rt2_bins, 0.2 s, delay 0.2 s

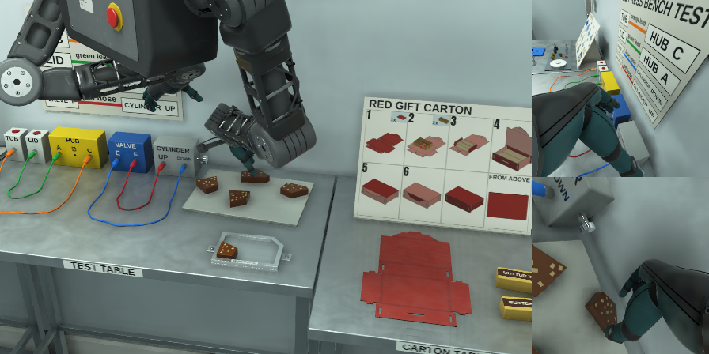R 368 133 50, 37 -26 -89, 57 82 0, 34, tips 15 13 124, 15 80 125, 6 44 74, -10 40 66. L 213 240 254, 56 27 -78, 57 -81 13, 96, tips 15 12 123, 21 -106 124, 4 -106 125, -13 -107 122. Base. Camera -627 -1074 920, 57 65 -50, 76 -66 0

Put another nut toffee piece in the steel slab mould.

0 128 128 123 128 126 130 163 128 128 128 128 128 128 128 128 128 128 128 128 128 128 128 128 128 128 0 128 128 128 128 128 128 128 128 128 128 128 128 128 128 128
